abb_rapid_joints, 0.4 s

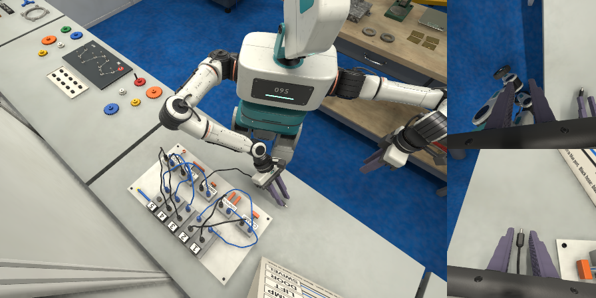R joints 102 16 -121 117 -143 36 78, 429 97 891, 38 57 -72, 83 -56 0, 28. L joints 126 82 -99 124 -65 107 -68, 307 339 1057, -4 -8 -100, 91 -42 0, 27. Torso joints 350. Base. Camera 738 -84 1767, -48 -10 -87, -21 98 0
T_ROB_R: MoveAbsJ [102.1,16.4,-121.0,117.3,-142.6,36.5,77.9], vmax, fine, tool0;
T_ROB_R: g_MoveTo 28.5;
T_ROB_L: MoveAbsJ [126.0,81.5,-98.9,123.5,-65.3,107.3,-68.5], vmax, fine, tool0;
T_ROB_L: g_MoveTo 27.5;
Set_torso [349.8];
Set_base [0.0,0.0,0.0];

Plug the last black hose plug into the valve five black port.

T_ROB_R: MoveAbsJ [100.1,14.6,-122.4,114.8,-144.9,35.9,79.1], vmax, fine, tool0;
T_ROB_L: MoveAbsJ [126.2,81.3,-98.8,123.4,-65.0,107.6,-68.3], vmax, fine, tool0;
Set_torso [347.8];
